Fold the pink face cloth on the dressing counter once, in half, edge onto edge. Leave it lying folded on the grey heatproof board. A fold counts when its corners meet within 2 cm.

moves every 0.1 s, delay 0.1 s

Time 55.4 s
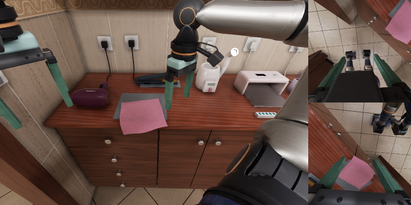C539 R520571340500600500428500431080e587515315 L445549303499600500572500570080e426504236

hold
R498499502497505501500
R494498506493512502496
R490498510488520504500
R486497514484528505497
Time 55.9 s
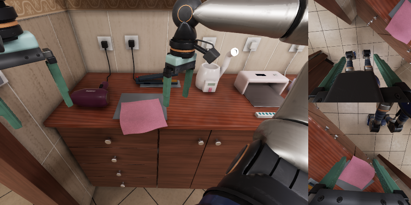C539 R518570342498600493420494441076e586514316 L445549303499600500572500570080e426504236

R484495517482533506500
R481494519480536507496
R480494520479538507500
R480494521479538507497e495515514
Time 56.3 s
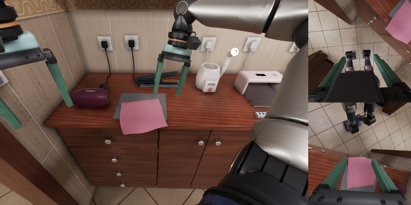C539 R511568350478593471403475493069e580514321 L445549303499600501572500570080e426504236

R480493522479538507500e502528517
R480493524478538507497e506532515
R480493525478538507500e507530510
R480493525479539507500e509525505
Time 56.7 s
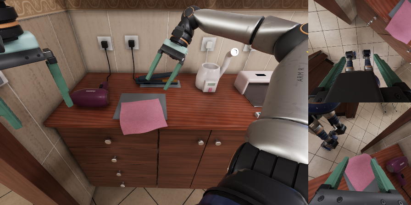C539 R502566360449578463421474556063e579523327 L445550303499600500572500570080e426504236

R481493525480538507500e510520502
R482493524481535506496e510516499
R485495521483529505500e508514499
R489496516487522504500e507510498
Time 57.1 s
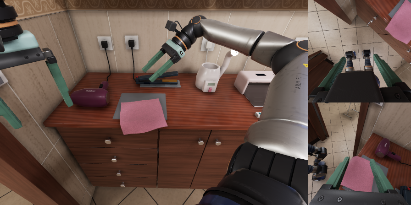C539 R494563371426563477465492593059e583532328 L445549303499600500572500570080e426504236

R494498510492514503500e505505498
R497499504497506502500
hold
R500500500
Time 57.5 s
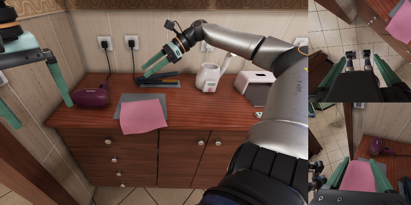C539 R491562374420558485482501598059e584535328 L445550303499600500572500570080e426504236

hold
R501502500 L500502500
R500507500e500507500 L500507500e500507500
R500513500e500513500 L500513500e501514500
R500519500e500519500 L500519500e500519500
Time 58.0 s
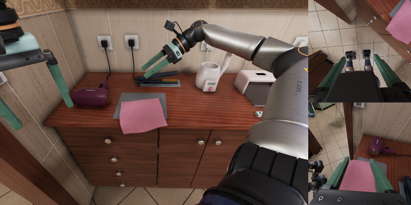C538 R491562374420558485482500598059e585534328 L445550303499600500572500570080e426503236

R500523500e500522500 L500523500e498521500
R500525500e501522500 L500525500e498521500
R500522500e500520500 L500522500e499520500
R500519500e500519500 L500519500e500520500
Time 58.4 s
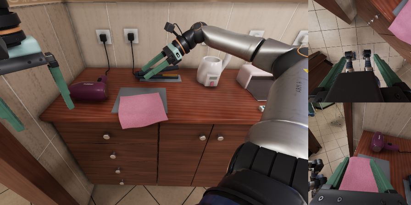C539 R491564374420558485482500598059e585535328 L445551303499600500572500570080e425503236

R500520500e500520500 L500520500e500520500
R500519500e500519500 L500518500e501519500
R500520500e500520500 L500520500e500520500
R500520500e500521500 L500521500e500521500
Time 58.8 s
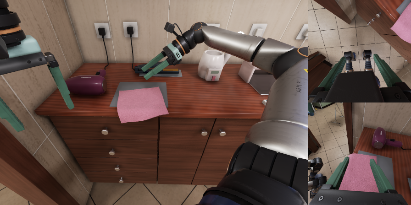C539 R491564374420558485482500598059e585534328 L445551303499600500572500570080e425503236

R500520500e500520500 L500520500e500521500
R500520500e500520500 L500519500e500520500
R500519500e500519500 L500518500e500519500
R500519500e500519500 L500520500e500519500
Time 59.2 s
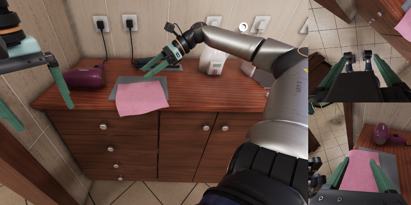C539 R491564374420558485482500598059e585534328 L445551303499600500572500570080e425503236

R500518500e500519500 L500519500e501519500
R500514500e499518500 L500514500e502518500
R500508500e499512500 L500508500e503513500
hold
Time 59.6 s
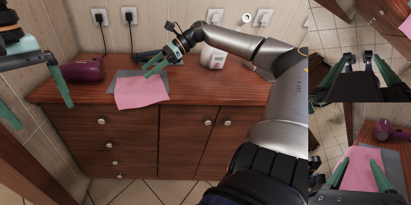C539 R491562374420558485482500598059e585534328 L445550303499600500572500570080e426503236

hold
R500501500
hold
hold
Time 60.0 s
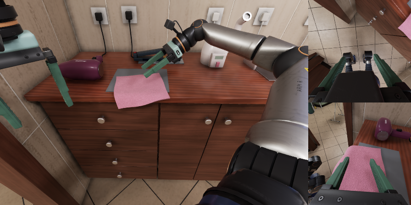C539 R491562374420558485482500598059e585535328 L445549303499600500572500570080e426504236

R488513499500500499505
R476525499500501499507e490500507
R475526499e490503508
R482521499e493505506 L500500500
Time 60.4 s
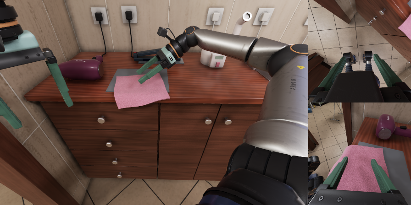C539 R485569374420559486483501598066e582534329 L445549303499600500572500570080e426504236

R488516499e495504504
R492513500e497505503
R495508500e498503502
R497506499e499501501
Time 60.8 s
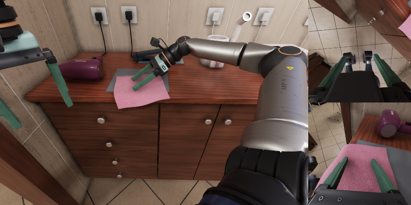C539 R480576373420559486483500598066e579536332 L445549303499600500572500570080e426504236

hold
hold
R500503500
hold
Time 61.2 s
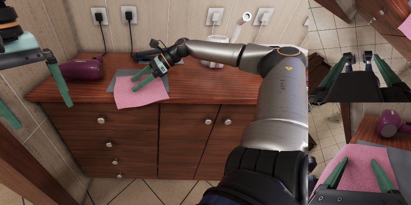C538 R479576373420558486483500598066e579536332 L445550303499600500572500570080e426504236

hold
hold
R499503504
R498504509
R498504512
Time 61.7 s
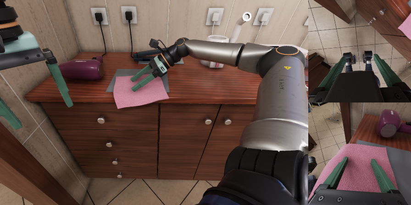C538 R479576375420558486483500598066e578536333 L445550303499600501572500570080e426504236

R499503512
R500503508
hold
hold
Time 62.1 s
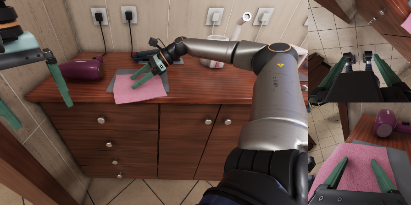C538 R478576378420558486482500598066e575535334 L445550303499600501572500570080e426504236

hold
R501503501500501499490
hold
hold
hold
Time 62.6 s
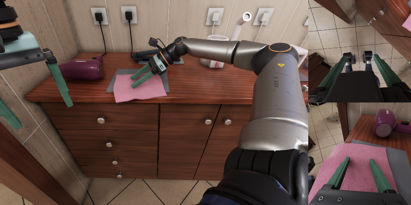C538 R478576378420558486483500599056e575535334 L445550303499600500572500570080e426504236

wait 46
R500503500500500500490
hold
hold
R501503500500500499497
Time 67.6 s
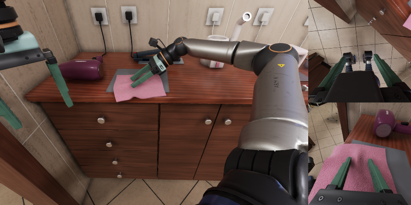C538 R478576378419558487483499599046e575535334 L445550303499600500572500570080e426504236

hold
hold
R501503500499500499490
hold
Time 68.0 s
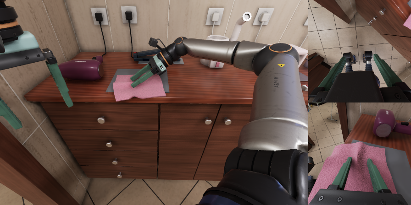C538 R478576378419558487483499599044e575535334 L445550303499600500572500570080e426504236

R501503500500499499497
R501503500500499499490
hold
R501503500500500499509
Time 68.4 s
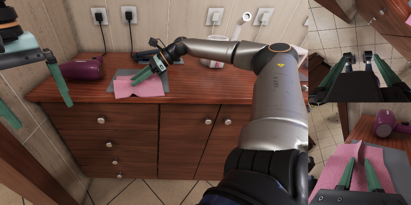C538 R478576378420558486483500598024e575535334 L445550303499600500572500570080e426504236

R501503500500500499497
hold
hold
hold
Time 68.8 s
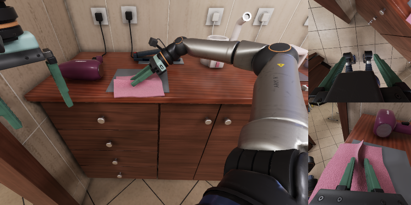C538 R478576378420558486483499598022e575535334 L445550303499600500572500570080e426504236

R500503501500500499490
hold
R501503500500500499497
hold
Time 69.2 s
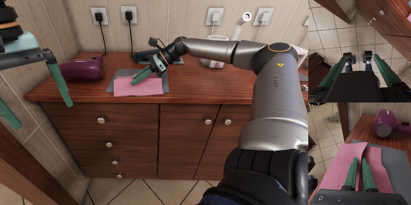C538 R478576378420558486483499598012e575535334 L445550303499600500572500570080e426504236

hold
R501503501500500500495
R501503501500500500495
hold
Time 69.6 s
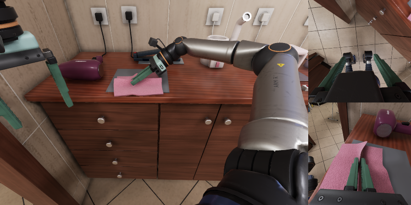C538 R478576378420558486482499598005e575535334 L445550303499600500572500570080e426504236

hold
hold
R501504501499501499490
hold
R501503501500500499500
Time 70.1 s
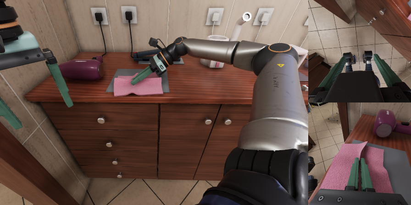C538 R478576378419558486483500599005e575535334 L445550303499600500572500570080e426504236

hold
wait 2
R501500501502500499500
R500495503504500500500
R500487506506500501500e503503499
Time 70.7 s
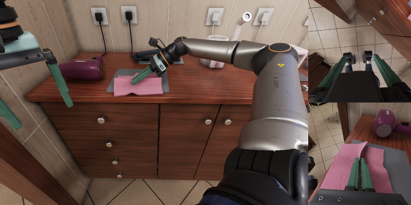C538 R478576378420558487483499598005e575535334 L445550303499600500572500570080e426504236

R499479508507500501500
R499475509507500501500
R498472510507500501500
R498473510
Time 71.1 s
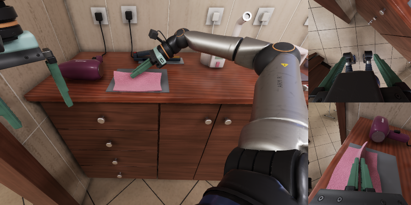C539 R478568381419558492483489598005e575534333 L445549303499600500572500570080e426504236

R498474510502501500500
R498476508
R498478505501502500500
R498481497499507500500
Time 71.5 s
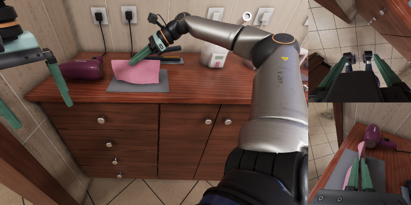C539 R477557386419558495484486598005e572529334 L445549303499600500572500570080e426504236

R497485489497511499500
R497492486497513499500
R497498486496513498500e513493489
R498501486494513499500e511492490
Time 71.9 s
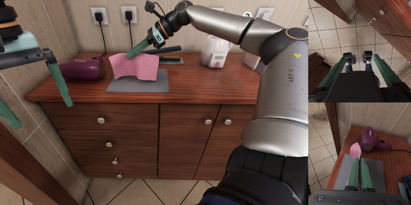C538 R476550382419559505497488599004e576526331 L445549303499600500572500570080e426504236

R498501487494512499500
R498503487494512499500
R498503488494511499500
R499502493496507500500
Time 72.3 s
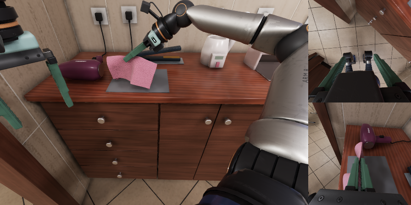C539 R475551376422561515516496599004e580523326 L445550303499600500572500570080e426504236

hold
R500501500
hold
hold
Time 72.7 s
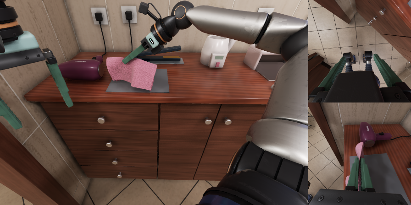C539 R475551374423561517522500598004e581522325 L445550303499600500572500570080e426504236

hold
hold
hold
hold
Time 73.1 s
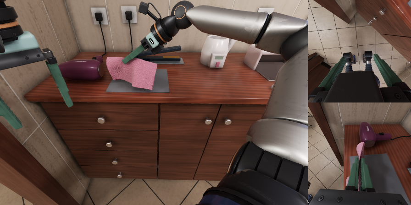C539 R475551374423561517522500598004e581522325 L445550303499600500572500570080e426504236

hold
hold
hold
hold
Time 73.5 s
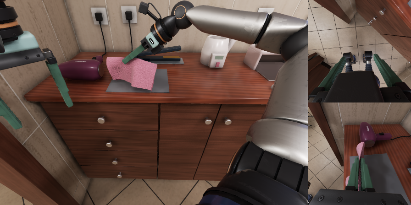C539 R475551374423561517522500598004e581522325 L445550303499600500572500570080e426504236

hold
hold
R501505507494501501500
R503510514489500502500
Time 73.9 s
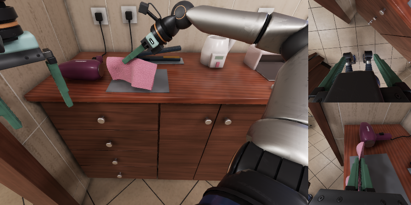C538 R475551375423561517522501598004e581522325 L445550303499600500572500570080e426504236

R504513518488500503500
R504512519488500503500
R504511520489500503500
R504511522490500503500
